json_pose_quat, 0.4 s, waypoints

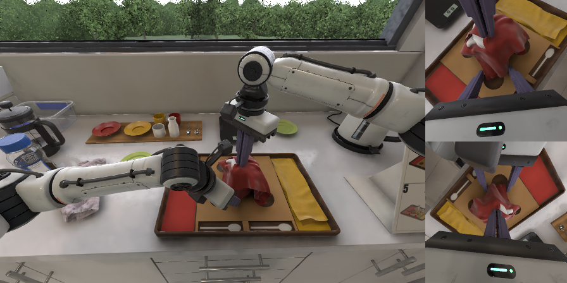R 492 -108 122, 0 0 -100, 80 60 0, 4. L 443 -58 35, 36 -38 -85, -73 -69 0, 72. Base. Head -3 39. Camera 155 -4 470, 78 -4 -63, -5 -100 0
{"right": {"position": [0.492, -0.108, 0.122], "rotation": [0.002, 0.445, 0.896, -0.001], "gripper": 0.004}, "left": {"position": [0.443, -0.058, 0.035], "rotation": [0.106, 0.884, -0.382, 0.248], "gripper": 0.072}, "base": [0.000, 0.000, 0.000], "head": [-0.053, 0.680]}

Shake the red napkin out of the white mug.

{"right": {"position": [0.492, -0.109, 0.119], "gripper": 0.000}, "base": [0.000, 0.000, 0.001]}
